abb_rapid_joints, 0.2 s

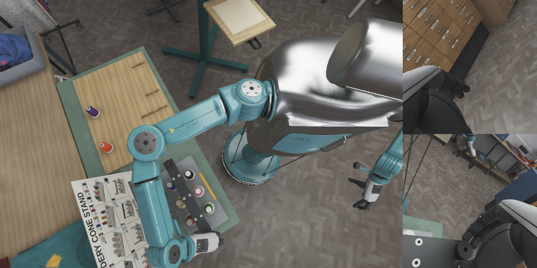R joints 105 69 -112 86 132 -67 -83, 447 -357 189, 0 0 -100, 5 100 0, 30, tips 15 24 124, 21 70 126, 4 69 125. L joints -32 53 -8 128 7 -48 48, 294 324 -14, 0 0 -100, -100 0 0, 96, tips 15 12 123, 21 -106 124, 4 -106 125. Torso joints 356. Base. Camera 314 -357 928, -31 -3 -95, -2 100 -3
T_ROB_R: MoveAbsJ [104.6,68.5,-112.4,86.4,131.9,-67.4,-82.5], vmax, fine, tool0;
T_ROB_R: g_MoveTo 30.4;
T_ROB_R: Set_thumb [15.0,24.0,124.5];
T_ROB_R: Set_index [20.8,69.6,125.8];
T_ROB_R: Set_middle [3.8,69.3,125.3];
T_ROB_L: MoveAbsJ [-31.7,52.6,-7.8,128.2,6.7,-48.1,48.4], vmax, fine, tool0;
T_ROB_L: g_MoveTo 96.0;
T_ROB_L: Set_thumb [15.2,11.9,123.1];
T_ROB_L: Set_index [21.2,-105.6,124.3];
T_ROB_L: Set_middle [4.1,-106.2,125.3];
Set_torso [356.0];
Set_base [0.0,0.0,0.0];

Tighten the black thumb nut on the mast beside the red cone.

T_ROB_R: MoveAbsJ [101.9,58.2,-110.8,73.7,134.1,-86.0,-106.8], vmax, fine, tool0;
T_ROB_R: g_MoveTo 30.7;
T_ROB_R: Set_thumb [14.8,24.2,124.5];
T_ROB_R: Set_middle [3.9,69.4,125.3];
T_ROB_L: MoveAbsJ [-31.9,52.8,-7.6,128.5,6.9,-48.2,48.5], vmax, fine, tool0;
Set_torso [354.4];
